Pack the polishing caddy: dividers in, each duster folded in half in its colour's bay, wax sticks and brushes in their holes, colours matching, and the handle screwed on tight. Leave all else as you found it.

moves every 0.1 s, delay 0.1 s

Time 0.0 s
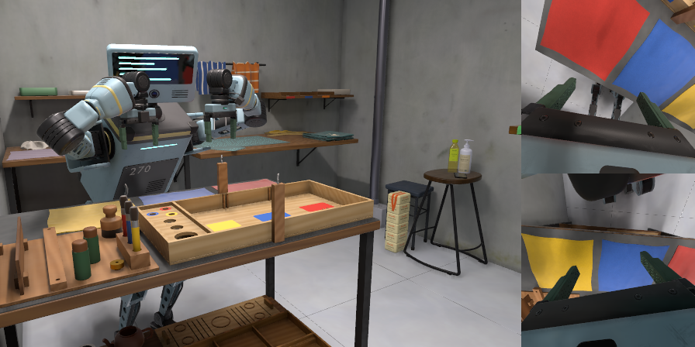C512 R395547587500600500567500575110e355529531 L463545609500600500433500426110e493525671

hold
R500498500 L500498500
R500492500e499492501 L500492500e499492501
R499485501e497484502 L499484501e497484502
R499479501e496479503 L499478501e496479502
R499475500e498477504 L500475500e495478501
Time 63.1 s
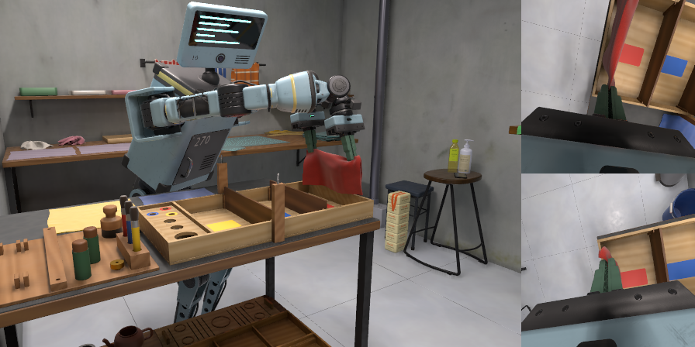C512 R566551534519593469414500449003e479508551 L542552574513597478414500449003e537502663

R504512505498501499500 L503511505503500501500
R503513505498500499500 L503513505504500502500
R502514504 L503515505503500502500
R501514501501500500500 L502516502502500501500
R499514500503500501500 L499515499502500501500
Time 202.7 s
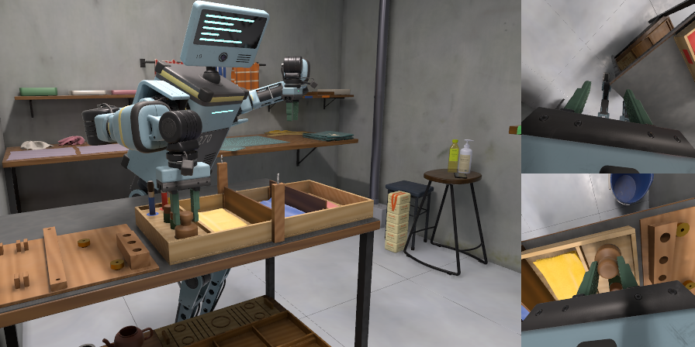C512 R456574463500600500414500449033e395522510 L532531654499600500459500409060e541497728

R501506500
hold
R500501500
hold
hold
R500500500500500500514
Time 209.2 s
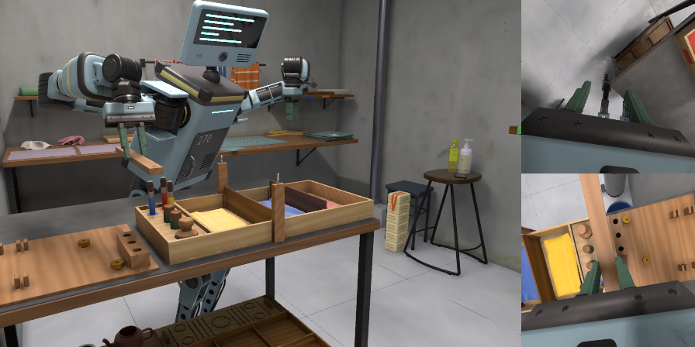C512 R427538479518593467414499449027e352500538 L532531654500600500459500409060e541497728

R538499521
R538500521
R539501521
R539501521
R540500520
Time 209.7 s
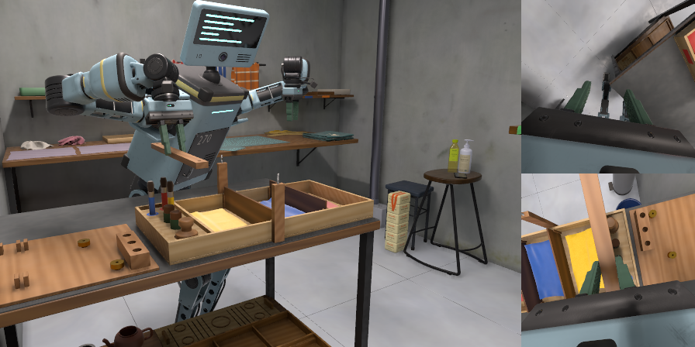C512 R448538491518593467414499449027e363503527 L532531654500600500459500409060e541497728

R540498520
R540498520
R539498520
R539499520e553529480
R539499520e555525485
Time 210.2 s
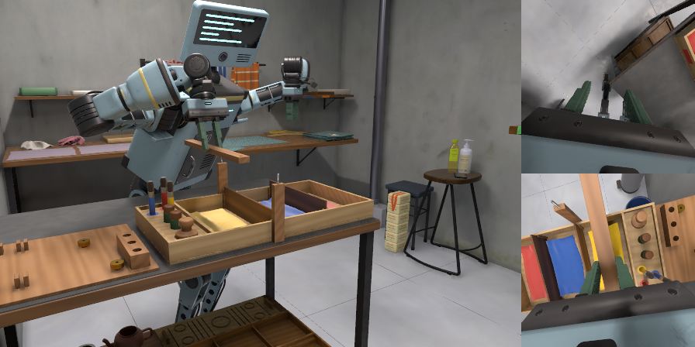C512 R470537502519593468414500449027e386515513 L532531654500600500459500409060e541497728

R539501521e553518490
R537505520e544509495
R531508517e532502498
R518516510e513501500
R505519503
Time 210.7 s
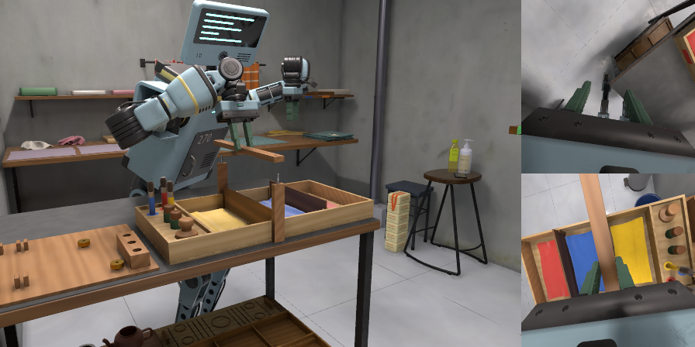C512 R489540513518593467414499449027e412523509 L532531654499600500459500409060e541496728

R499512500
R499505500
hold
hold
R500500501
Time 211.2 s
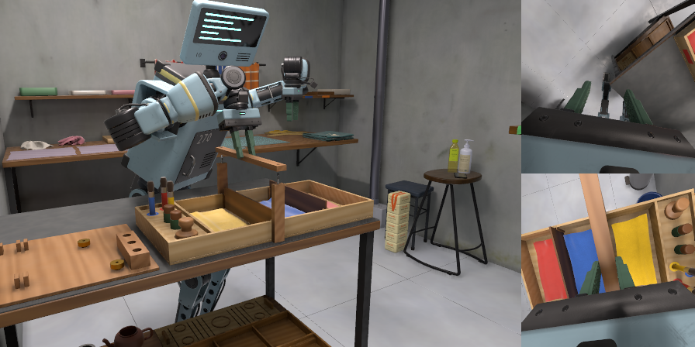C512 R489544513519593467414499449027e412524509 L532531654499600500459500409060e541496728

hold
R501501501
R501502502
R500502501
R500502501
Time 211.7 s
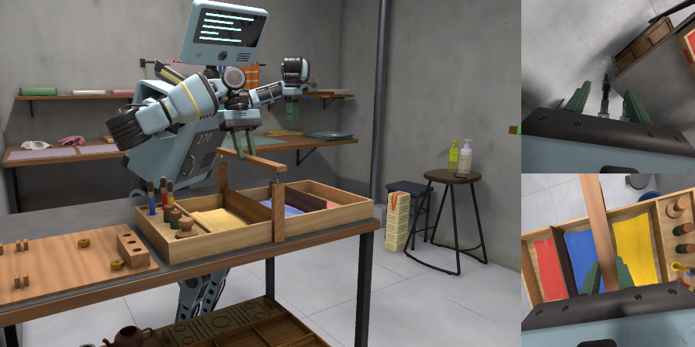C512 R490545514519593467414499449027e412524509 L532531654499600500459500409060e541496728

hold
R500500500
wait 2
R499500500
R499501500
R499502500
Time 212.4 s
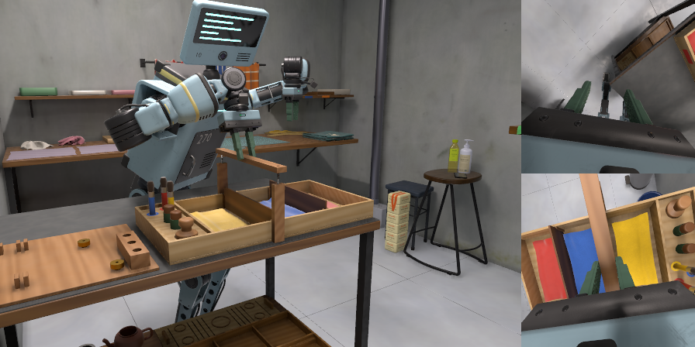C512 R489546513519593467414499449027e412524509 L532531654499600500459500409060e541496728

R499502499
R500502500
R500503500
R500503501
R500502500
